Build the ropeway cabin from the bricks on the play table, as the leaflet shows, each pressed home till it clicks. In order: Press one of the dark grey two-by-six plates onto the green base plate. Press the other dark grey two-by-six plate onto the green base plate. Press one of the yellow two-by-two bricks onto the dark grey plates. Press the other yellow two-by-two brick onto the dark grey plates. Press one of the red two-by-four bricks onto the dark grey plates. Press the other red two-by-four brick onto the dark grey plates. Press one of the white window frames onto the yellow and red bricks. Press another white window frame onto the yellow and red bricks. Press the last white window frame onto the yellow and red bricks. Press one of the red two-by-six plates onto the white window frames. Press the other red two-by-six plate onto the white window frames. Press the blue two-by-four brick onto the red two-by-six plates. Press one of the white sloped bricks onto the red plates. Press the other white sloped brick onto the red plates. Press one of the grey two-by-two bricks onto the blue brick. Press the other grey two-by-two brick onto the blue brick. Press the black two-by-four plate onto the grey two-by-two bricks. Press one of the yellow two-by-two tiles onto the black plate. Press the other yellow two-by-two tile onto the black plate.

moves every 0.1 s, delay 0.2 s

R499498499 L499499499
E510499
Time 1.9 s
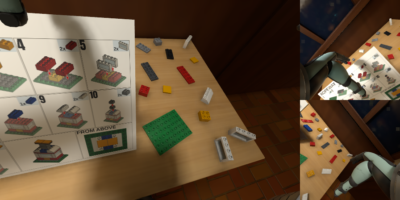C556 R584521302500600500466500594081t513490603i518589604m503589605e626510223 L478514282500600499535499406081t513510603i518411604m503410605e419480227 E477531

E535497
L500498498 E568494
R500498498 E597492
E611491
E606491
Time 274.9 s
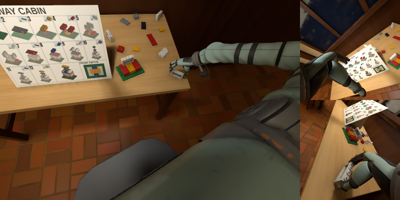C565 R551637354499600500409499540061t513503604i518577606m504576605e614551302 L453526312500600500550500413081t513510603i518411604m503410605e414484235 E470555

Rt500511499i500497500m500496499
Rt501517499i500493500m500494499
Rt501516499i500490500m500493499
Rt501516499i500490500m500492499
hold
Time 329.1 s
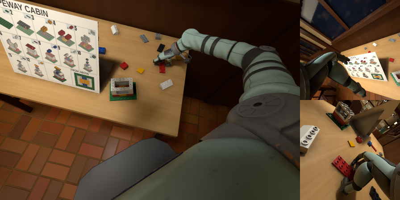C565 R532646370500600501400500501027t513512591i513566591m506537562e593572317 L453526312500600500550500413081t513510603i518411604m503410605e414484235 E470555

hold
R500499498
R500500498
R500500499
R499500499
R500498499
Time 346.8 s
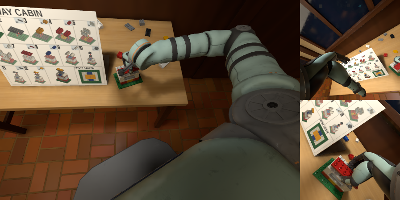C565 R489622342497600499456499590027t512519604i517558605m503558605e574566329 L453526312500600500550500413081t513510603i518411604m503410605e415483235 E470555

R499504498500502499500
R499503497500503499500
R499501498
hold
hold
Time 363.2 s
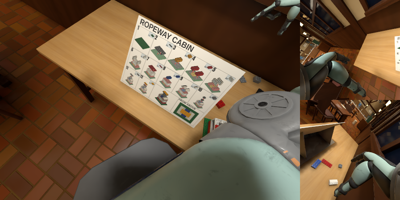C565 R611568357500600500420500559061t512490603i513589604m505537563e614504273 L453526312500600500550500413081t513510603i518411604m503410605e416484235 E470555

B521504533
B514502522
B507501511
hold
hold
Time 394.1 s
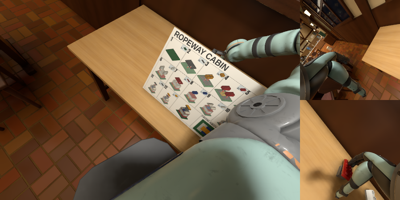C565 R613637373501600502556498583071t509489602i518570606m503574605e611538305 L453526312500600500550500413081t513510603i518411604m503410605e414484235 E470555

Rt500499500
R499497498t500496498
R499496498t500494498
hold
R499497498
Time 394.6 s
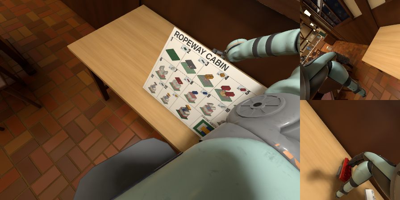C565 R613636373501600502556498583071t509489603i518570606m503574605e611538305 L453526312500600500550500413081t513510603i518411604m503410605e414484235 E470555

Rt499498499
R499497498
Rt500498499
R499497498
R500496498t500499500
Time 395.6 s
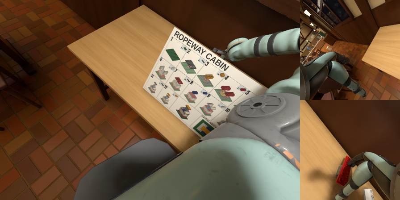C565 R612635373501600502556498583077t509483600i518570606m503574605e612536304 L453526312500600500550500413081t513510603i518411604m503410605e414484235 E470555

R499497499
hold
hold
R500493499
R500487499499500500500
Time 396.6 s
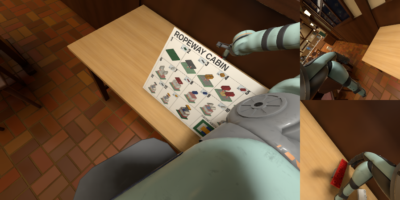C565 R612626373500600500556500583078t509482600i518570606m503574605e612531302 L453526312500600500550500413081t513510603i518411604m503410605e414484235 E470555

R500496499
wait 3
Rt500501500i500503500m500501500
Rt502503502i500509501m500505501
Rt503506503i500512500m500510501
Rt504507503i500512499m500513500
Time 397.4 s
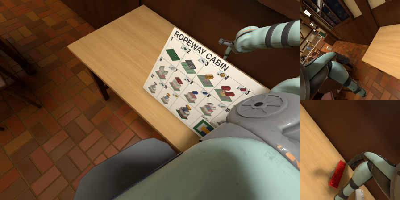C565 R612624373500600500556500583078t509482600i518571606m503574605e612529301 L453526312500600500550500413081t513510603i518411604m503410605e414484235 E470555

Ri500510497m500511499
hold
hold
hold
hold
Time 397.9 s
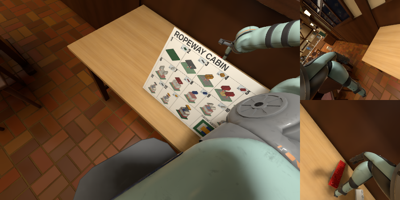C565 R612624373500600500556500583081t513490603i518586605m503589605e612529301 L453526312500600500550500413081t513510603i518411604m503410605e414484235 E470555

R500498500500499500500
R500499505501496500500
R501500511503491501500
R501501516505485501500
R502500520506480501500
R501500521506475500500
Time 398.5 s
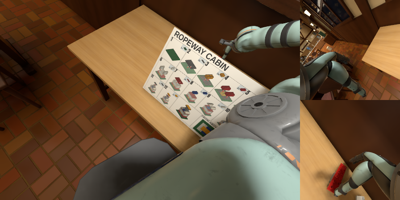C565 R613624377499600503548498588081t513490603i518586605m503589605e612530301 L453526312500600500550500413081t513510603i518411604m503410605e414484235 E470555

R500500520507470498500
R499500516506466497500
R498500509504463496500
R497500502502461495500
R498502494500462495500
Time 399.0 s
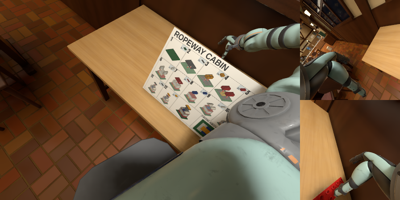C565 R613626388498599512494488599081t513490603i518586605m503590605e611536305 L453526312500600500550500413081t513510603i518411604m503410605e414484235 E470555

R500501488499463496500
R501500483497466496500
R502499481495470497500e492512510
R503498481494475498500
R503496484494481498500
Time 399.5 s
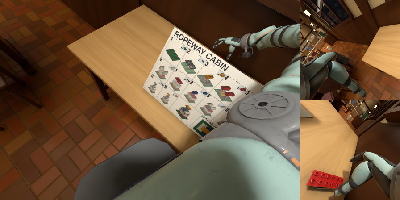C565 R612627383499600508431493572081t513490603i518586605m503590605e609542309 L453526312500600500550500413081t513510603i518411604m503410605e414484235 E470555

R503495487496486499500
R501496490497491500500
R501497494
hold
R499498499500500500500
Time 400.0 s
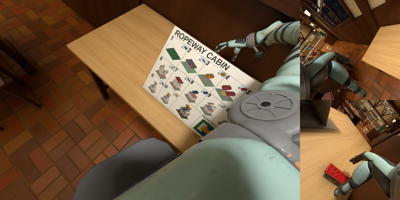C565 R614626376500600500414500550081t513490603i518586605m503590605e607545311 L453525311500600500550500413081t513510603i518411604m503410605e414483234 E470555

hold
hold
hold
hold
hold
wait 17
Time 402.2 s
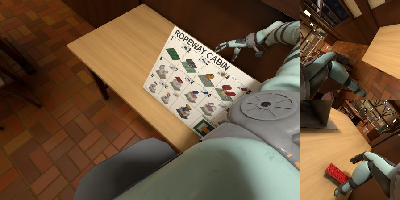C565 R614626376500600500413500550081t513490603i518587605m503590605e607545311 L453525311500600500550500413081t513510603i518411604m503410605e414483235 E470555

R499502499500499500500t500509501i500496500m500495500
R499507499500497500500t500515501i500490500m500489500
R499511499500496500500t500516501i500489500m500487500
R499512500500497500500t500513500m500488500
R498511500t500507500i500492499m500488500
R499510498t500504500i500499500m500499500
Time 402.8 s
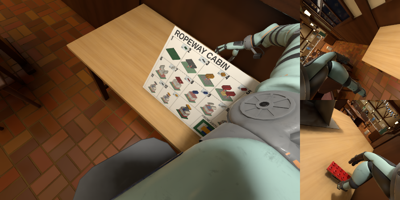C565 R614630376500600500411500546061t513504604i517576606m503578605e605549313 L453525311500600500550500413081t513510603i518411604m503410605e414483235 E470555

R499508497t500509500i500495500m500498500
R499505498t500501500i500496500m500497500
R499503499t500504500i500496500m500497500
R499501499t500497500
Rm500499500
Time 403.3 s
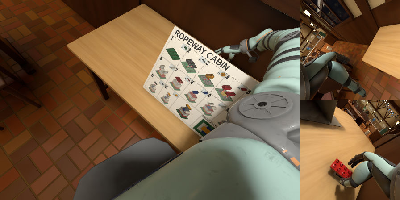C565 R614635377500600500411500546045t513513604i517570605m503571605e603556314 L453525311500600500550500413081t513510603i518411604m503410605e414483234 E470555

hold
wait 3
R499497498
hold
hold
hold
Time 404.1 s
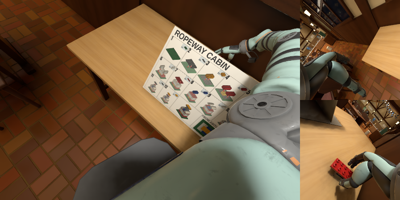C565 R614636377500600500411500546046t513510604i517569605m503569605e603556314 L453525311500600500550500413081t513510603i518411604m503410605e414483234 E470555

R500500498
R500501498
R499501498
hold
R499499498
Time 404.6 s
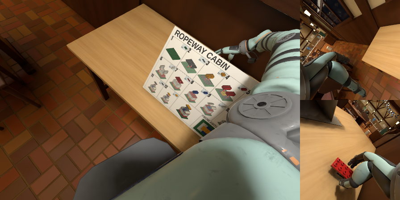C565 R614637376500600500411500546046t513510604i517569605m503569605e603557314 L453525311500600500550500413081t513510603i518411604m503410605e414483234 E470555

hold
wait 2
Rt500505500i500495500m500495500
hold
Rt500505500i500495500m500495500
Rt500504500i500495500m500495500
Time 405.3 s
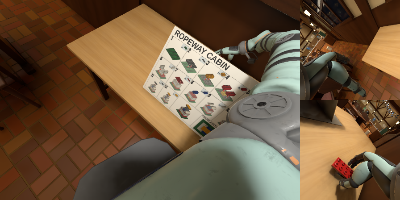C565 R614637376500600500411500546045t513511604i517568605m503568605e603558314 L453525311500600500550500413081t513510603i518411604m503410605e414483234 E470555

Rt500504500i500495500m500495500
Rt500504500i500495500m500495500
Rt500504500i500495500m500495500
Rt500499500i500495500m500495500
Rt500503500i500498500m500499500
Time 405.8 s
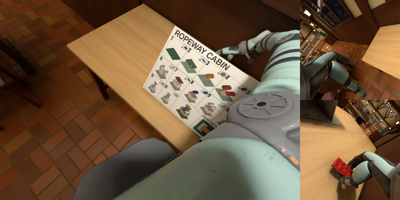C565 R614637376500600500411500546031t513517604i517560605m503560605e603558314 L453525311500600500550500413081t513510603i518411604m503410605e414483235 E470555

Rt500509498i500496499m500499499
Rt501516497i500494498m500498499
Ri500493498
Rt501515497i500491498m500494499
Rt501514497i500490498m500494498
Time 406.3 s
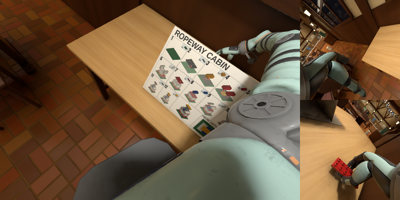C565 R614637376500600500411500546028t513518604i517558605m503559605e603558314 L453525311500600500550500413081t513510603i518411604m503410605e414483235 E470555

hold
hold
R499493498
R499487498
R500478497501499499500
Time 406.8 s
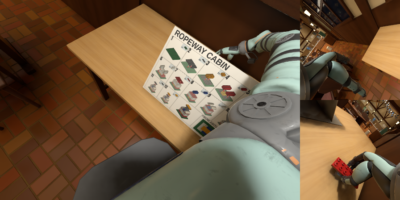C565 R614637376500600500411500546027t513519605i518558606m503559605e603558314 L453525311500600500550500413081t513510603i518411604m503410605e414483235 E470555

R500471497
R500468498500500500500
R500469498e502479497
R499477498
R499485498
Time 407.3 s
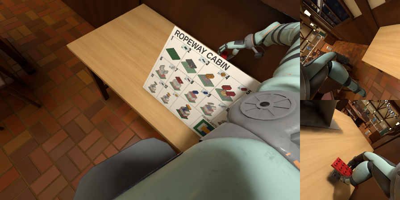C565 R614626376501600501411500545027t513519605i518558606m503559605e606546312 L453525311500600500550500413081t513510603i518411604m503410605e414483235 E470555

R500492499
R500493500
R499497499500500500500
hold
hold
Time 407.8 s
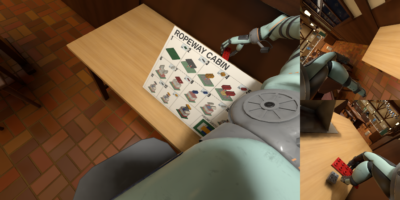C565 R613620375500600499411500545027t513519605i518558606m503559605e607541310 L453525311500600500550500413081t513510603i518411604m503410605e414483235 E470555

hold
hold
R499498499500500500500
R497501497
R496504496
R497505495
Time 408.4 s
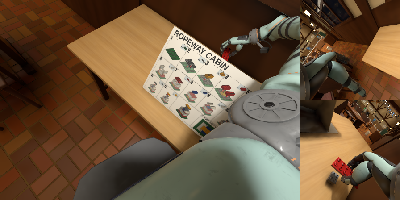C565 R613621376500600499411500545027t513519605i518558606m503559605e606542311 L453525312500600500550500413081t513510603i518411604m503410605e414484235 E470555

R498502496
hold
hold
hold
R499498498
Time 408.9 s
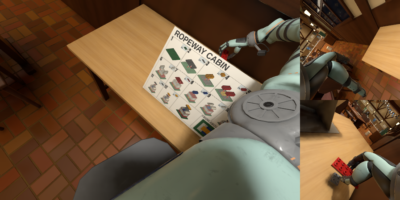C565 R612623374500600499411500545027t513519605i518558606m503559605e607541310 L453525311500600500550500413081t513510603i518411604m503410605e414483235 E470555

R497499495
R493499491501501500500
R488496484501503500500
R485493477500505500500
R483487472500505500500
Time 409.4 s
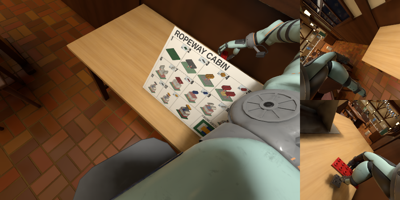C565 R610624371500600500411500546027t513519605i518558606m503559605e608539309 L453525311500600500550500413081t513510603i518411604m503410605e414483234 E470555

R483479470501506500500
R488470473500506501500
R494463477499505501500
R500458482500504501500
R504456485500503501500
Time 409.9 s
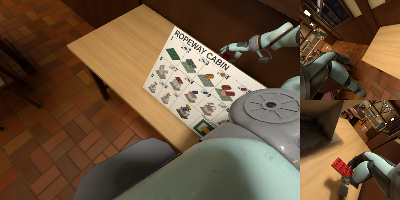C565 R603613358501600500417500556027t513519605i518558606m503559605e615523294 L453525312500600500550500413081t513510603i518411604m503410605e414483235 E470555

R507455486499503500500
R510457487499502500500
R510461488500502501500e498487479
R508468490
R506477493499501500500
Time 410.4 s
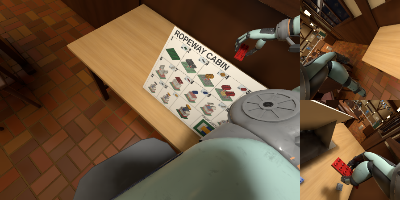C565 R606591350501600500420500561027t513519605i518558606m503559605e615509278 L453525312500600500550500413081t513510603i518411604m503410605e414483235 E470555

R504484496
hold
hold
R500498499
hold
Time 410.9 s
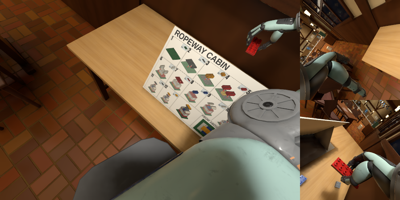C565 R609582348501600500421501562027t513519605i518558606m503559605e614505272 L453525312500600500550500413081t513510603i518411604m503410605e414483235 E470555

hold
hold
B499500497
B494502489
B488505478
B481508466
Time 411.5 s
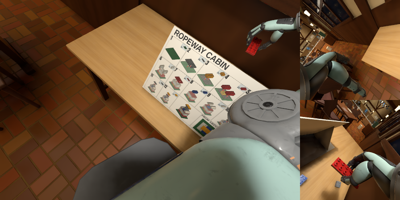C565 R609582348501600500421501562027t513519605i518558606m503559605e614505272 L453525311500600500550500413081t513510603i518411604m503410605e414483234 E470555

B476511456
B471513446
L499499498 B466515438
B463517432
B461519427
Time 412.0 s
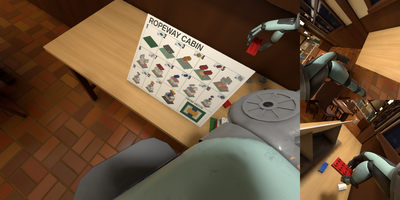C565 R609582348501600500421501562027t513519605i518558606m503559605e612505276 L453525311500600500550500413081t513510603i518411604m503410605e413483234 E470555

B460520424
B460520424
B460519425
R499498499 B461518429
B464517433
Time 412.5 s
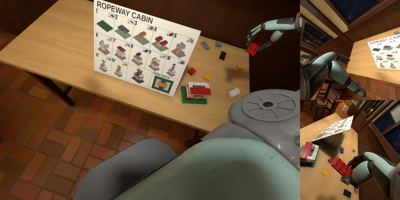C565 R608582348500600500421500562027t513519605i518558606m503559605e611505277 L453525311500600500550500413081t513510603i518411604m503410605e413483234 E470555

B468515440
B473512449
B478510459
B483507469
B489504480
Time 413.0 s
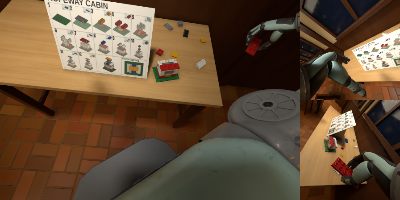C565 R608582349500600500421500562027t513519605i518558606m503559605e612506276 L453525312500600500550500413081t513510603i518411604m503410605e413484236 E470555

hold
hold
hold
hold
Ri499490497m501495499
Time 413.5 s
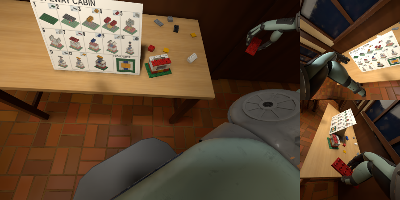C565 R609582348501600500421501562027t513519605i518558606m503559605e614506272 L453525312500600500550500413081t513510603i518411604m503410605e414484235 E470555

hold
hold
hold
hold
R493500507503501502500
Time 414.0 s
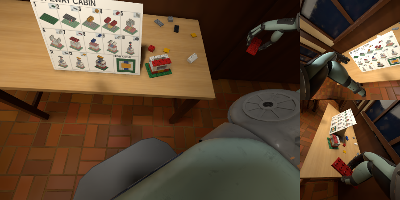C565 R609582348501600500421501562027t513519605i517558605m504559605e614505272 L453525312500600500550500413081t513510603i518411604m503410605e414483235 E470555

R486502514506502504500
R482503518507503505500
R479504521507503506500
R478503522508504507500
R476501523508506507500
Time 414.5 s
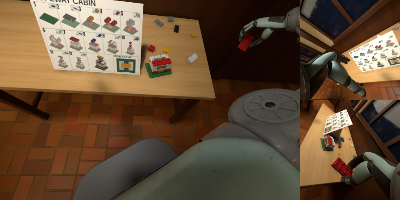C565 R602584355495600508424491564027t513519605i517558605m504559606e615508274 L453525312500600500550500413081t513510603i518411604m503410605e414483235 E470555

R474501523507507507500
R473503523507507507500
R472503524506508507500
R472503523505508507500
R471502522505509507500
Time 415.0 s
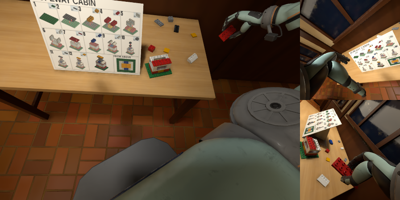C565 R588586369483596521434473570027t513519605i517558605m504558605e617514280 L453525312500600500550500413081t513510603i518411604m503410605e414483235 E470555

R471502520503510506500
R471502519501510506500
R471503517500510505500
R471504514499509504500
R471504511498509503500
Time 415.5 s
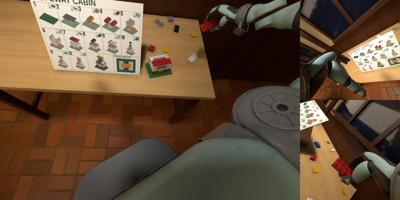C565 R573589382476593529451463579027t513519605i517558605m504558605e616520290 L453525311500600500550500413081t513510603i518411604m503410605e414483235 E470555

R471504508496509502500
R472504505495508502500
R472506501494507501500
R470508498492506499500
R470508495491505498500e491514518
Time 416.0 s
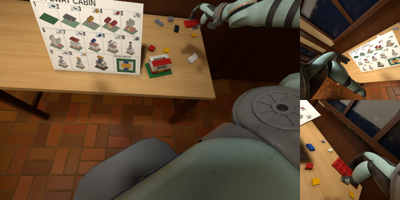C565 R557593387476594526466467588027t513519605i517558605m504558605e612525299 L454525311500600500550500413081t513510603i518411604m503410605e414483235 E470555

R471507491491504497500
R473507488491504496500
R473505487491503495500
R475506484491501494500
R476504482491501494500
